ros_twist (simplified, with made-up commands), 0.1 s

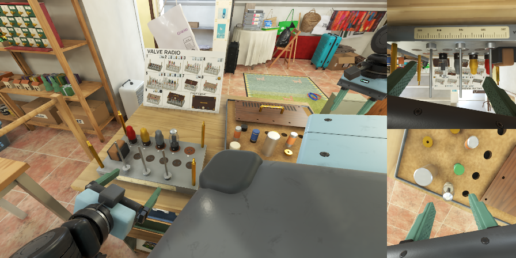R 11 -700 1035, 0 1 -100, 89 -45 0, 56. L 411 -169 955, 33 -83 -45, 94 26 20, 110. Base. Head -55 40. Camera 162 -69 1323, 44 -63 -64, -82 -57 0

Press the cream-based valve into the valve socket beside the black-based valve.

right_twist: {linear: {x: -0.047, y: -0.022, z: -0.119}, angular: {x: -0.01, y: 0.02, z: -0.01}}
right_gripper: {position: 0.056}
left_twist: {linear: {x: 0.000, y: 0.000, z: 0.000}, angular: {x: 0.00, y: 0.00, z: 0.00}}
left_gripper: {position: 0.110}
cmd_vel: {linear: {x: 0.000, y: 0.000}, angular: {z: 0.00}}
head: {pan: 0.00, tilt: 0.00}
